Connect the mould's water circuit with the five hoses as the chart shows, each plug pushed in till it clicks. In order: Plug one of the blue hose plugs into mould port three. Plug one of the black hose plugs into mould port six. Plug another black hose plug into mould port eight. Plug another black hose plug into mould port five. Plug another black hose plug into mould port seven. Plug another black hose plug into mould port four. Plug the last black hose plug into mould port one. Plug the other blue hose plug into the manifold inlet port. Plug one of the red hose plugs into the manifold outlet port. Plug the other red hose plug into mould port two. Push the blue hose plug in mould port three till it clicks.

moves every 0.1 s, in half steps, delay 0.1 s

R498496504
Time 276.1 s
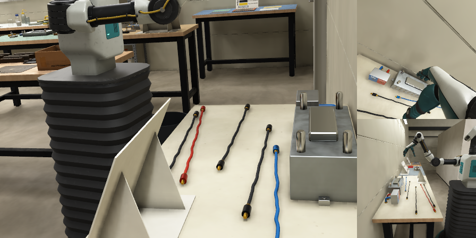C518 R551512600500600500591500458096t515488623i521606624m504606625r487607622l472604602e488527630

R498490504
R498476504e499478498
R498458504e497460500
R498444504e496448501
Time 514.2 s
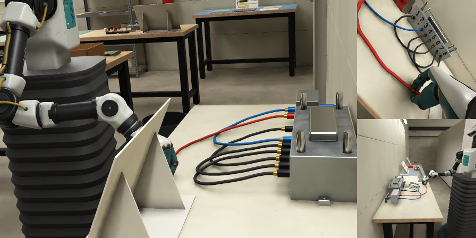C518 R479629538505598482600494494011t514532624i524556625m507559625r490540562l479540555e375581563

Rr500500497l500500498
hold
Rr500501497l500501498
hold
R502490506
R504472509r499501499l500501498
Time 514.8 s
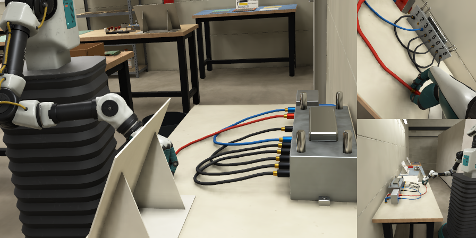C518 R479629538505598482600494494011t514532624i524556625m507560625r490541558l479541552e375581563

R506454515500492500500
R504444522499478503500
R504446526500464504500m498487494r500501499
R503452531500456504500
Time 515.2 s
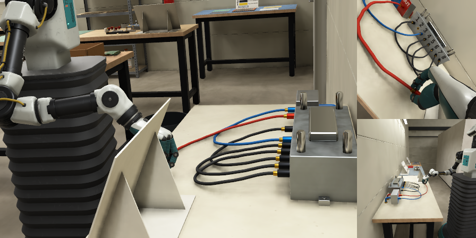C518 R480623540505598482600495500011t514532624i524556625m507560625r490542557l478542551e374578559

R502460529500456504500
R502466527500460504500
R501472521500466504500
R503478518500472504500
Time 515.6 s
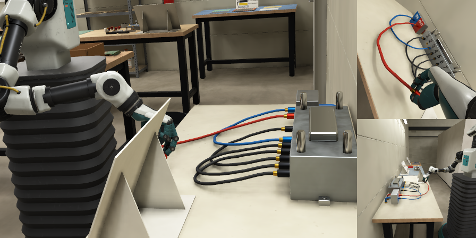C518 R480615546507598483596498528011t514532624i524556625m506559625r490542556l478542551e375570550

R503482514501478502500
R502484512501482502500
R502488510501486502500
hold
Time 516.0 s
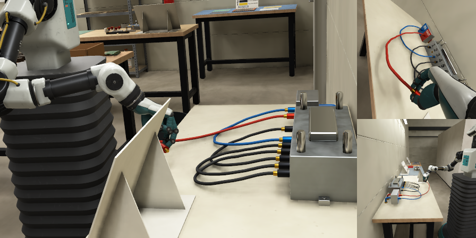C518 R481611548508598484590500544011t515532624i524556625m506559625r490542556l478542551e376566546

hold
hold
B503500503
B510501513
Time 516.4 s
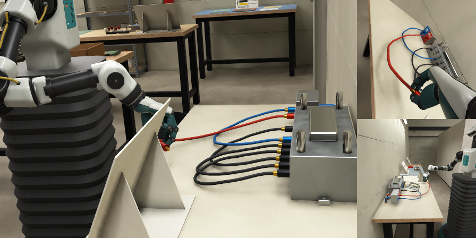C518 R481611549508598484588500547011t515532624i524556625m506559625r490542556l478542551e377565546

B521503527
B531505540
B539506550
B543507555
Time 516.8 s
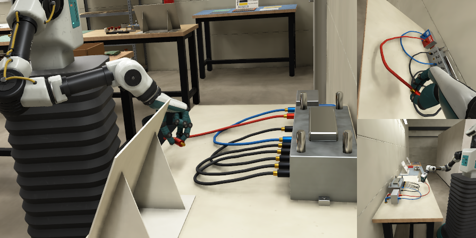C518 R495610555510598485585500553011t515532624i524556625m506559625r490542556l478542551e393566546

B543507555
B540507551
B534506543
B524504531
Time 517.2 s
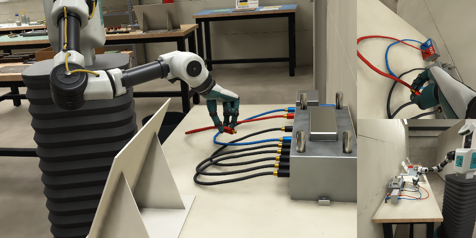C518 R532611577511598487574501567011t514532624i524556625m506559625r490542556l478542551e434565549

R492494501500500498500 B513502517
hold
hold
hold
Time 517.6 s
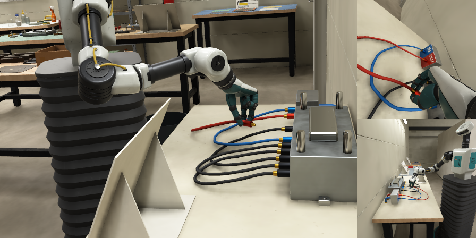C518 R540611584513598487571500570011t514532624i524556625m506559625r490542556l478542551e440564550

hold
hold
hold
hold
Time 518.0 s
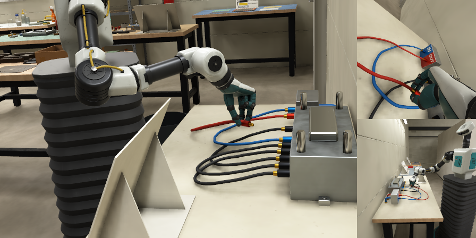C518 R539611583513598487571500570011t514532624i524556625m506559625r490542556l478542551e441565551

hold
hold
hold
hold
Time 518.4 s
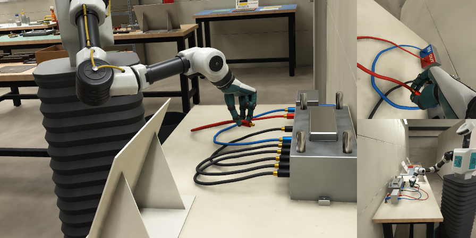C518 R539611583513598487571500570011t514532624i524556625m506559625r490542556l478542551e441565550

hold
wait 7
R512498499498488498500
R526498494498474498500
R541498487498462496500
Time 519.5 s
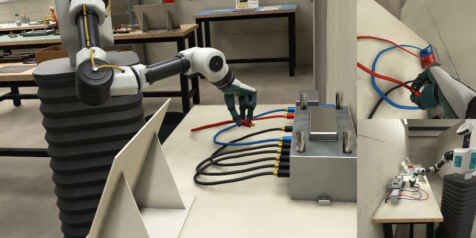C518 R541611583514598487568500574011t514532624i524556625m506559625r490542556l478542551e443566551

R549498484498454496500
R551504484496454496500
R551510486498458496500
R547518488498468498500
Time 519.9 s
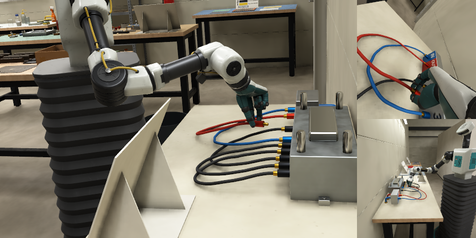C518 R549611580519598490546500589011t514532624i524556625m506559625r490542556l478542551e452568556

R541522491500476498500
R534524493500482500500
R526520494500488500500
R514510497498494500500
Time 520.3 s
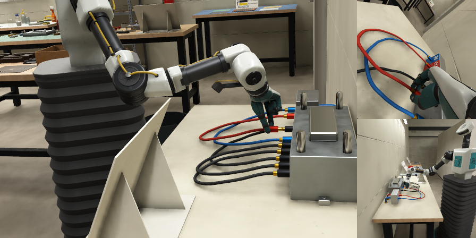C518 R559617577521597494528500596011t514532624i524556625m506559625r490542556l478542551e467572567

hold
R498496502
R498496502500500498500
R498496502
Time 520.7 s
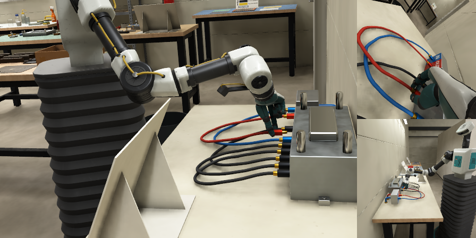C518 R560618577522597494526501597011t514532624i524556625m506559625r490542556l478542551e468572568

hold
R502500500500498498500
R508506497498498494500
R512508497498498494500
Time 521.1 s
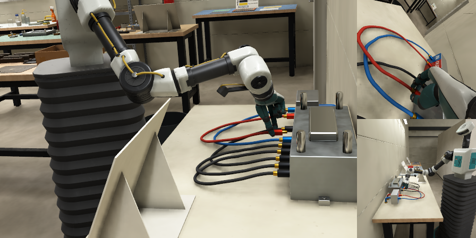C518 R560618577523597494525500597011t514532624i524556625m506559625r490542556l478542551e468572568

R514504497498498494500
R512500499
R510498499
R510496499
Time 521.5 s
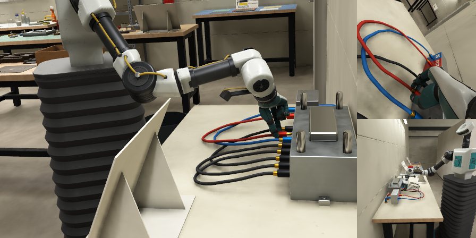C518 R563620576526596493524500597011t514532624i524556625m506559625r490542556l478542551e470572569

R510494499
R508496499
R508496499
R506496500
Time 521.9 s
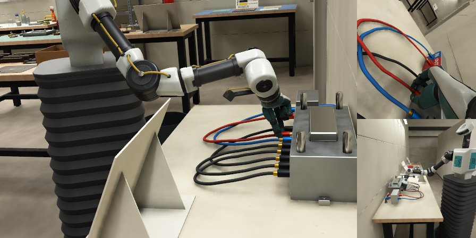C518 R565620575526596493524500597011t514532624i524556625m506559625r490542556l478542551e472571571

hold
hold
R504496500498500496500
R506494500497500492500
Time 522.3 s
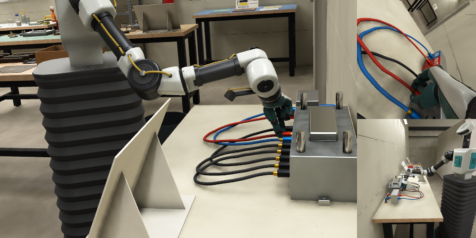C518 R566620575526596493524500597011t515532624i524556625m506559625r490542556l478542551e473571572

R508492497497500490500
R510490497497500490500
R512490497497500492500
R512490499
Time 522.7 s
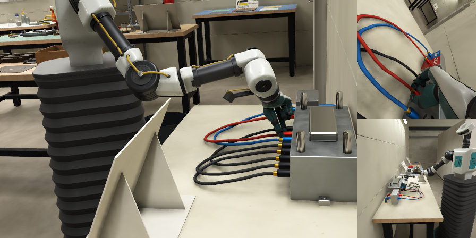C518 R567620575531595492524501597011t515532624i524556625m506559625r490542556l478542551e472572571

R512490497
R512490499500500500500
hold
hold
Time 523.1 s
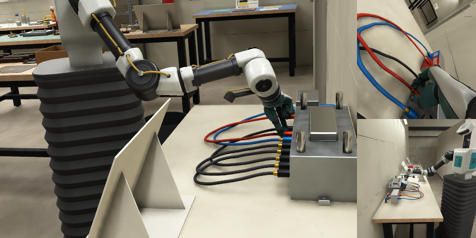C518 R567619575531595492524501597011t517532624i525556625m506559625r490542556l478542550e473571571

R506496500500500496500
R500496500
R498496500498500496500
R496496502
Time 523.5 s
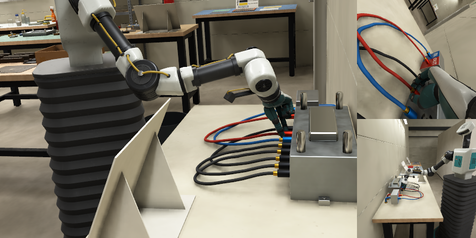C518 R567619575532594492523500597011t516532624i525556625m506559625r490542556l478542551e472571570

hold
hold
Rr500501500
Rt501518494i498494497m500493496r500500501l500499501
Rt500504499i500504500m500503499r500498506l501499503
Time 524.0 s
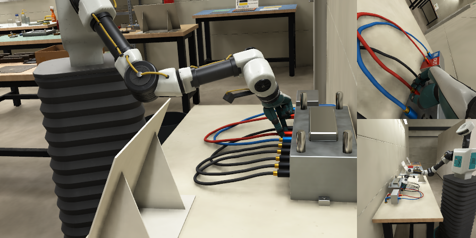C518 R567619575533594491523501597011t516532624i524556625m506559625r490543556l478542551e471572570

Rt499494500i499512500m500509500r500498505l501498507
Rt499492500i500512500m500509500r500499508l500499505
Rt498491500i499510500m500508500l500499503
Rt499495500i500504500m500503500r500500504l500500502
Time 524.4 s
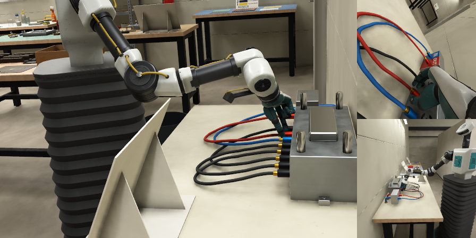C518 R567619575533594491523501597026t515526624i524568625m507568625r490540564l479540557e471572570

Rt500499500
Ri500499500l500500502
hold
Rm500501501
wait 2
R490476505500504500500
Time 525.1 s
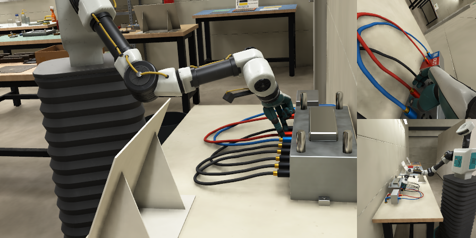C518 R567619575533594491524501597030t515524624i524569625m506569626r490540566l478539559e471572570

R480458505500514500500
R475448508500538502500
R471454510500564504500
R477464514504582506500
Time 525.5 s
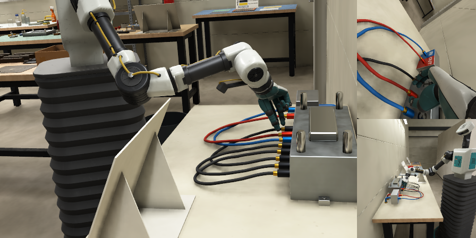C518 R564612575530594486540501592030t515524624i524569625m506570626r490540566l478539559e465572565

R485474511511590509500
R493484509515596511500
R496490504519604511500
R496494502523610508500
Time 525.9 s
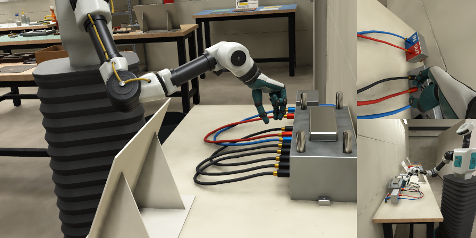C518 R560608577509598480590500543030t515524624i524569625m506570626r490540566l478539559e457579571

R498494500525610506500
R498496498524610502500
R502498496524610496500
R504502496523612492500
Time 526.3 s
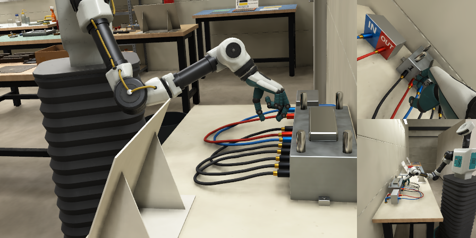C518 R559607576499600494598500478030t515524624i524569625m506570626r490540566l478539559e460584581

R506502496521612486500
R508506497519610485500
R510508497515610481500
R512510499509606481500
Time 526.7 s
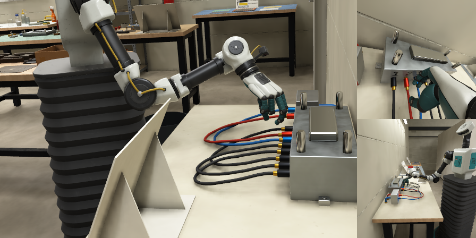C518 R562609575512599507548500412030t515524624i524569625m506570626r490540566l478539559e467587597

R512514501505600484500
R516518501501588490500
R518526499500574496500
R516530499500554498500
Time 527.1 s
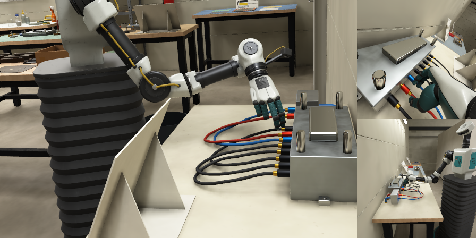C518 R565612575522598499494500400030t515524624i524569625m506570626r490540566l478539559e475584606

R508532499500532500500
R500528502
R496522502
R498514502
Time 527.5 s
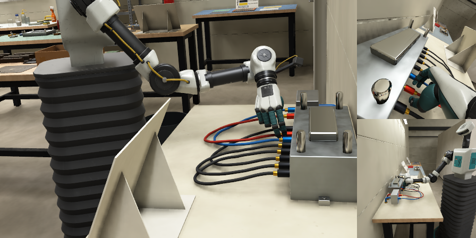C518 R566619574521598495475500403030t515524624i524569625m506570626r490540566l478539559e483580610

hold
Rm500500499
hold
hold
hold
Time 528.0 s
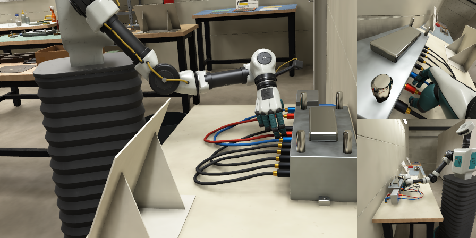C518 R567620574521598495475500403030t515524624i524569625m506569625r490540566l478539559e483579610

hold
Rt500504500i500495500m500496501
hold
Rt500504500i500495500m500496500
Rt500504500i500495500m500494500
Rt500504500i500495500
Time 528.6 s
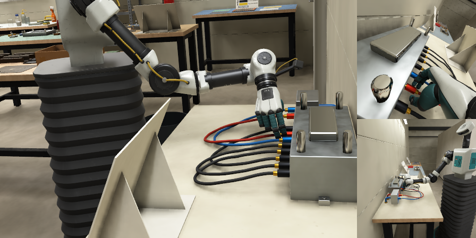C518 R567620574521598495475500403021t515528624i524564625m506565625r490540566l478539559e483579610

Ri500495500m500495500
Rt500504500i500500499m500494500
Rt500499500i500501499
Rm500497500
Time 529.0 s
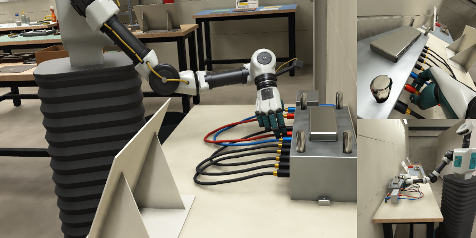C518 R567620574521598495475500403014t515531625i524562626m506559626r490540566l478539559e483579610

Rt501510497i499492498m500496497r500500499
Rt502520493i498488497m499491495r500500497l501500498
Rt503527490i498485496m499488493
R498494502500502502500r500500497l501501497
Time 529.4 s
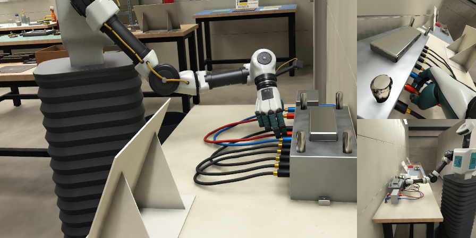C518 R567620574521598495475500403012t515532624i524561625m506557625r490540565l478539559e483579610

R498492504500504506500r500500497
R500492506t503526490i497486495r500500497l500500498
R502494506500500504500i497485495m499488494r500500497l500500498
R506494504
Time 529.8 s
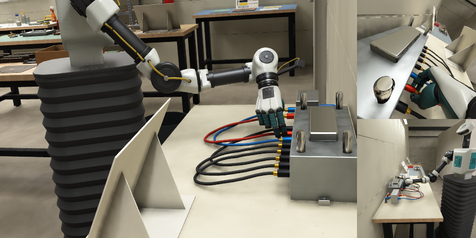C518 R567620575518598495473500404011t515533624i524560626m506557625r490540561l479540556e484578611

R510494503502498502500t503526490m500487494r500501497l500501498
R516494503
R518494503
R522494504500498500500t503527489i497483494r499501498l500501498
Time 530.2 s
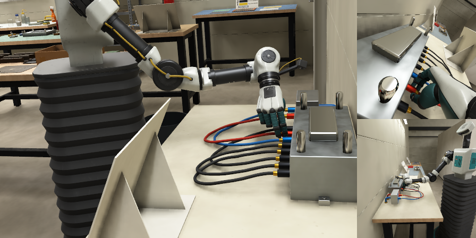C518 R567619575516599495473500404011t515533624i524561626m507557625r490541558l479541553e487576611

R524494504
R526494504
R528494504r500501499
hold
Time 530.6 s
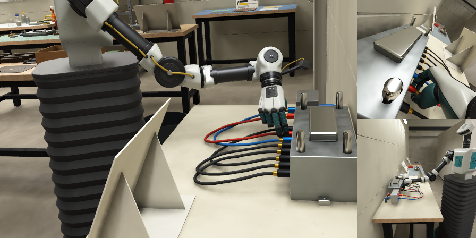C518 R569619575515599495473499404010t514534624i525562626m507558626r490542556l478542551e489574612

R520492504
R516492505
R510494503
R504494502500498494500
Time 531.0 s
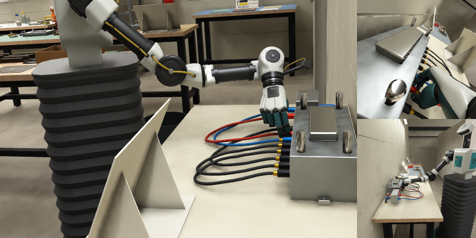C518 R569619574515599495473499404010t513534624i525562626m507558626r490543556l478542551e489574612

R498496500500500494500
R496496500
hold
hold
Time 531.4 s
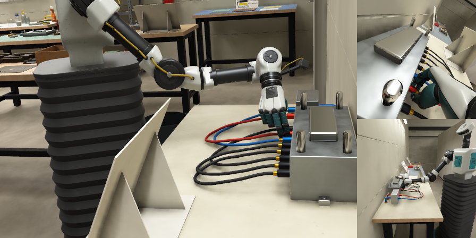C518 R568620574517598495473500404010t514534624i525561626m507558626r490543556l478542551e487576611

Rm498486493
Rt503518493i497489495m499491495r500500502l501499501
Rt501503498i499500498m499503498r500499503l501499502
Rt501492500i500507499m500510499r500498508l501498507
Rt501490501i500508500m500512500r500499505
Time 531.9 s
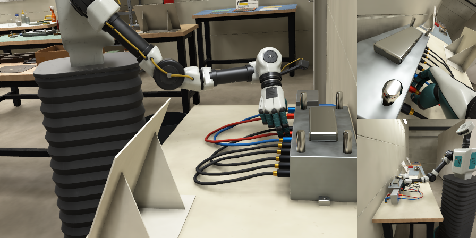C518 R569620574517598495473500404015t514532623i525564625m506561624r490541560l479540554e487576611

Rt501489501i499507500
Rt500495501i499503500m500503501r500500502
Rt500499500r500499503l500500502
R496494500t500501500i500499500r500500502
